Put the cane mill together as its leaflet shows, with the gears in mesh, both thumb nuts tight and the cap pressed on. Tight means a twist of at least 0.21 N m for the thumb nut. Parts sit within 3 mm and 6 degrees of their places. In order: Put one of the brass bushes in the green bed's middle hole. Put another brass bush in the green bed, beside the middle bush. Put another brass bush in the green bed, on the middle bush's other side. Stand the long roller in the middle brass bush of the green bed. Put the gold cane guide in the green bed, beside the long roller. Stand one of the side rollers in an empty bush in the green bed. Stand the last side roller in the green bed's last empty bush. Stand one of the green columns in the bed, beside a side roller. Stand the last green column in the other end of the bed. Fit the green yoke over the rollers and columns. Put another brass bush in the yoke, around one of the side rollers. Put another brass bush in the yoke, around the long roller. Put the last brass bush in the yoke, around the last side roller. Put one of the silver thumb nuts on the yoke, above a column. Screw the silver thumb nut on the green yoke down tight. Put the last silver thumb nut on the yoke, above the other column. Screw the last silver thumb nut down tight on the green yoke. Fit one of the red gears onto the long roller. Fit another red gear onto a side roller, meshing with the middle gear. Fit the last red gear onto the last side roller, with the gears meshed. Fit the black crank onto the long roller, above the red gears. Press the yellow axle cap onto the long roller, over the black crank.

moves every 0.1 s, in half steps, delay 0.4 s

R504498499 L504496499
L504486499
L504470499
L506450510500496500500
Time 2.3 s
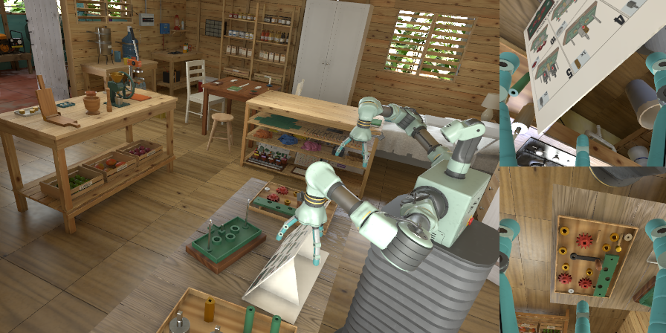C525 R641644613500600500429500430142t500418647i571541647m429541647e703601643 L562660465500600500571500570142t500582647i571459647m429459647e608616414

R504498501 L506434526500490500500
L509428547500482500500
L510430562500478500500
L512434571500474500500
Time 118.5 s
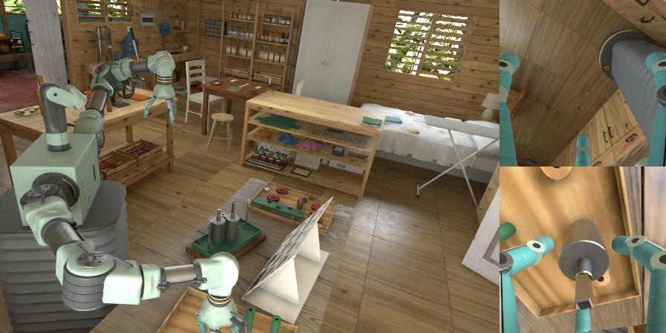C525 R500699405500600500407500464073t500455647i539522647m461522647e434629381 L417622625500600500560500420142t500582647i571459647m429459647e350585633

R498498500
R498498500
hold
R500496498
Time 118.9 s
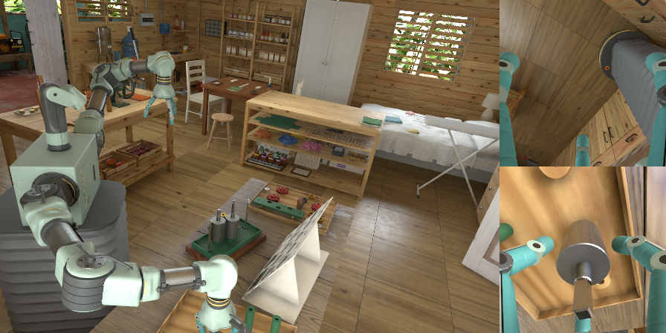C525 R500700405501600500407500464073t500455647i539522647m461522647e434629381 L417622625500600500560500420142t500582647i571459647m429459647e350585633

R503494495t500505500i496498500m504498500
hold
Rt500506500i496497500m504498500
Rt500506500i496497500m504498500
Rt500506500i496497500m504498500
Rt500506500i496498500m504497500
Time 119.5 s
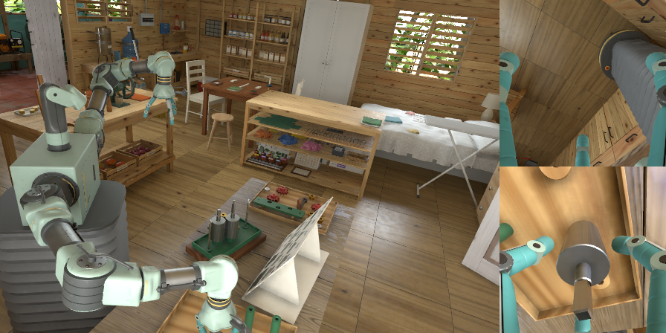C525 R500700405500600500407500463072t500456647i538522647m462522647e434629381 L417622625500600500560500420142t500582647i571459647m429459647e350585633

Rt500506500i495498500m504497500
Rt500501499i495498500m504497500
Rt500500499i499500500m505498500
Rt500509498i493495498m507496498
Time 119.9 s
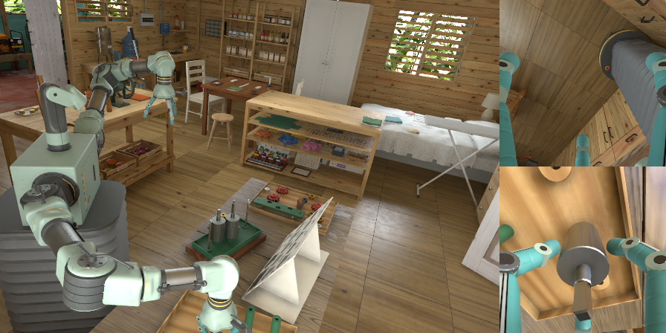C525 R500700405500600500407500463059t500464647i533519647m467519647e434629382 L417622625500600500560500420142t500582647i571459647m429459647e350585633

Rt500522492i477487490m522488490
Rt500532486i464479480m534480480
Rt500534483i462477476m538478476
hold
Rt500533484
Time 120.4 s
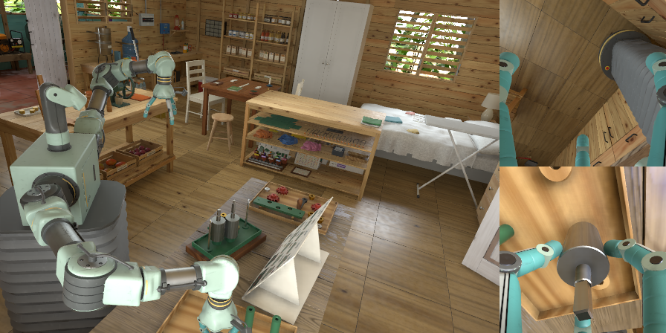C525 R500700405501600500407500463050t500468646i529517646m472516646e434629382 L417622625500600500560500420142t500582647i571459647m429459647e350585633

R496496499
R496494499
R496478499
R497460503
R499436522500496498500
R497422549500492498500
R495418591500482500500
R495430626500476500500
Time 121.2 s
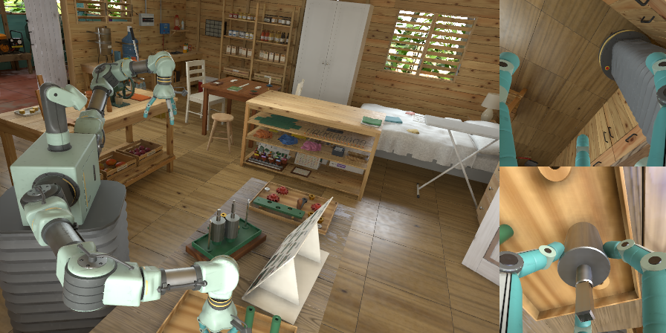C525 R500699405500600500407500463049t500469646i529517646m472516646e434629381 L417622625499600500560500420142t500582647i571459647m429459647e350585633

R495444643500472500500
R493454634500474500500
R494464603500480500500
R493472572500486500500
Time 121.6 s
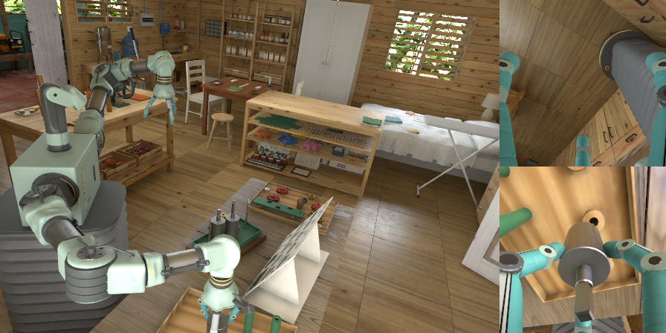C525 R500688414501600500410501457049t500469646i529517646m472516646e435624383 L417622624500600500560500420142t500582647i571459647m429459647e350585633

R494482535
hold
R496490501
hold
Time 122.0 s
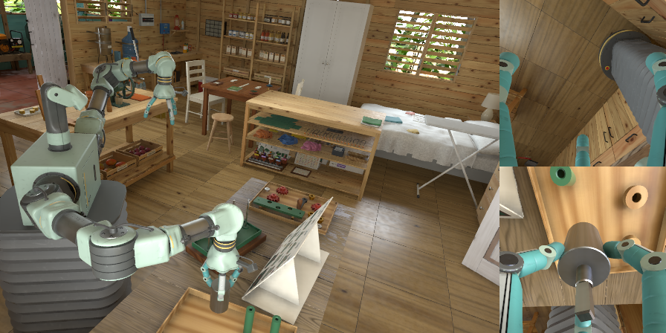C525 R500682437501600500417500444049t500469646i529517646m472516646e443619392 L417622625499600500560500420142t500582647i571459647m429459647e350585633

hold
B500500501
B503503509
B507508524
